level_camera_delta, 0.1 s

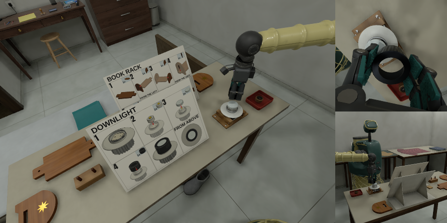R 258 548 566, 1 100 0, 29 0 96, 57. Camera 680, -8 75 65, 99 11 0

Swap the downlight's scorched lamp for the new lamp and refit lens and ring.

R491506475500494500491
